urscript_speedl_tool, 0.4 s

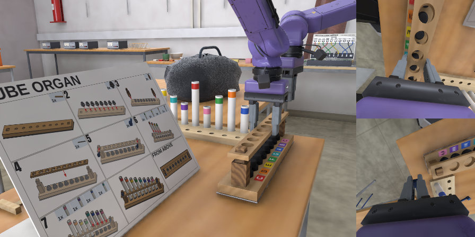R 339 195 932, 0 100 0, -63 0 -78, 13. L 212 233 730, 1 100 0, -86 0 51, 44. Base. Camera 330, -1 27 96, 100 2 0

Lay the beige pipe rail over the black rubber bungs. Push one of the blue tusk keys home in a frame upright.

speedl(in_tool([0.000, 0.000, 0.000, 0.00, 0.00, 0.00]), a=5) # right
rq_move(255) # right
speedl(in_tool([0.000, 0.001, 0.019, 0.00, 0.00, 0.00]), a=5) # left
rq_move(164) # left
set_base([0.000, 0.000, 0.000])
